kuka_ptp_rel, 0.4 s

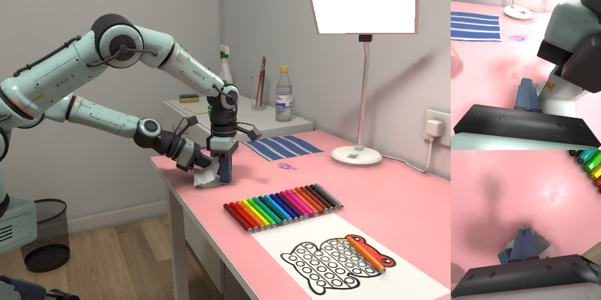R joints 43 32 9 75 -18 54 -123, 333 -524 14, 0 0 -100, -100 -7 0, 1. L joints -54 93 -13 32 43 11 125, 375 -488 19, 36 -78 -51, -91 -42 0, 0. Torso joints 243. Camera -572 -891 425, 88 36 -32, 37 -93 -3

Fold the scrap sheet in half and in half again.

R: PTP_REL {A1 0.41, A2 -0.45, A3 0.53, A4 -2.21, A5 0.83, A6 2.90, A7 -1.10}
R: GRIP(33.2)
L: PTP_REL {A1 0.03, A2 -0.18, A3 0.29, A4 0.33, A5 0.01, A6 -0.19, A7 -0.31}
